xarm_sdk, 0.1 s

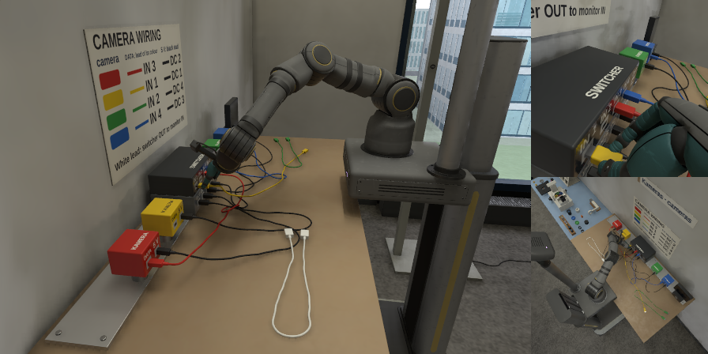R 547 224 92, 55 -1 -83, -1 -100 0, 4, tips 13 28 104, 13 50 105, 6 38 52. Base. Camera 272 1054 495, 13 -90 -41, -99 -14 1
arm.set_servo_cartesian([547.0, 223.8, 92.5, 179.7, -33.5, -0.6])
arm.set_gripper_position(38)
arm.move_thumb(13.0, 28.1, 104.0)
arm.move_index(13.1, 50.3, 105.2)
arm.move_middle(5.8, 38.3, 52.1)
base.move(0.0, 0.0, 0.0)

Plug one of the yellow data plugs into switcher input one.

arm.set_servo_cartesian([550.2, 224.7, 91.1, 179.6, -33.5, -1.1])
arm.set_gripper_position(0)
arm.move_thumb(17.0, 54.0, 92.5)
arm.move_index(18.1, 24.7, 92.7)
arm.move_middle(5.8, 37.9, 52.5)
base.move(0.2, 0.0, 0.0)
